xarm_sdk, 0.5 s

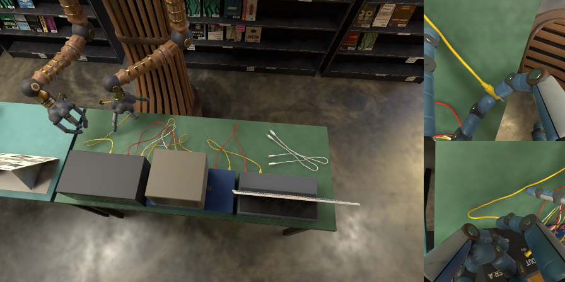R 570 -214 918, 22 45 -86, 38 77 50, 0, tips 0 17 152, 17 0 179, 0 -24 111, -17 0 179. L 425 -17 832, 1 0 -100, -57 -82 0, 5, tips 0 13 161, 120 0 176, 0 -12 160, -129 0 171. Base. Camera 1104 538 2061, -41 -6 -91, -9 100 -3
right.set_servo_cartesian([569.9, -214.3, 917.6, 149.9, -0.1, 153.6])
right.set_gripper_position(0)
right.move_thumb(0.0, 16.9, 152.2)
right.move_index(17.4, 0.4, 178.7)
right.move_middle(-0.1, -24.3, 111.1)
right.move_ring(-16.9, 0.2, 179.0)
left.set_servo_cartesian([425.3, -17.3, 831.8, -179.8, -0.3, -34.5])
left.set_gripper_position(22)
left.move_thumb(0.0, 13.0, 160.8)
left.move_index(120.0, 0.1, 175.9)
left.move_middle(-0.3, -11.7, 160.2)
left.move_ring(-129.1, 0.3, 171.1)
base.move(0.0, 0.0, 0.0)

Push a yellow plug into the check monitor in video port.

right.set_servo_cartesian([559.6, -232.3, 968.9, 149.1, -1.3, 152.5])
right.move_thumb(0.0, 18.5, 153.9)
right.move_index(17.5, 0.4, 178.7)
right.move_middle(-0.1, -25.7, 113.1)
right.move_ring(-17.1, 0.2, 179.0)
left.set_servo_cartesian([443.2, -15.3, 893.0, -179.1, 0.8, -44.6])
left.set_gripper_position(0)
left.move_thumb(0.0, 8.1, 156.9)
left.move_index(120.0, 0.1, 176.0)
left.move_middle(-0.2, -3.8, 154.6)
left.move_ring(-129.9, 0.3, 170.1)
base.move(0.1, 0.0, 0.0)
